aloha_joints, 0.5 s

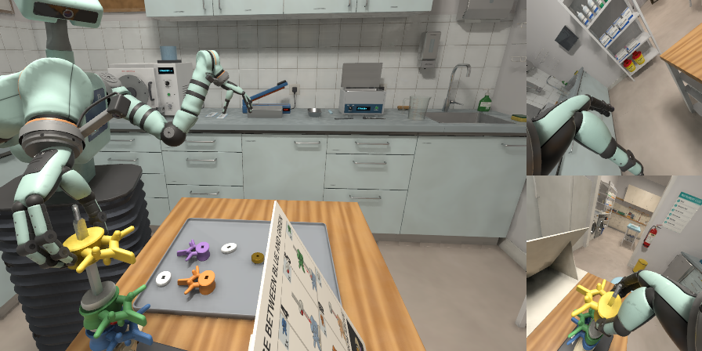R joints -41 77 61 114 93 -126 158, 268 -666 1109, 38 -16 -91, -38 -92 0, 41, tips 13 12 104, 18 65 105, 4 65 105. L joints 65 -15 25 108 43 -160 55, 535 167 1109, 0 0 -100, -100 0 0, 81, tips 13 10 103, 18 -89 104, 3 -90 105. Torso joints 270. Base. Camera 417 -988 1305, 17 91 -37, 98 -19 -1
[1.131, -0.254, 0.436, 1.880, 0.747, -2.791, 0.954, 1.00, 0.013, 0.010, 0.103, 0.018, -0.089, 0.104, 0.003, -0.090, 0.105, -0.714, 1.351, 1.069, 1.985, 1.625, -2.202, 2.758, 0.50, 0.013, 0.012, 0.104, 0.018, 0.065, 0.105, 0.004, 0.065, 0.105, 0.270, 0.000, 0.000, 0.000]

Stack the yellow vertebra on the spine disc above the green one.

[1.131, -0.254, 0.436, 1.880, 0.747, -2.791, 0.954, 1.00, 0.013, 0.010, 0.103, 0.018, -0.089, 0.104, 0.003, -0.090, 0.105, -0.709, 1.333, 1.032, 1.998, 1.585, -2.169, 2.754, 0.32, 0.014, 0.025, 0.102, 0.017, 0.056, 0.104, 0.004, 0.060, 0.105, 0.270, 0.000, 0.000, 0.000]
